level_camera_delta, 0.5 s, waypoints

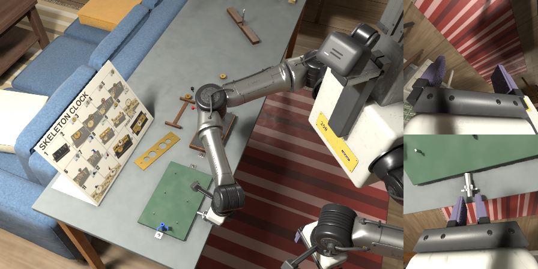R 39 1116 509, -24 96 11, 42 0 91, 20. L 269 860 289, 0 100 0, -36 0 93, 94. Base. Camera 1946, 0 80 60, 100 0 0

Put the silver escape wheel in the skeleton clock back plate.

R497511502500500500488 L500500500 B500500500
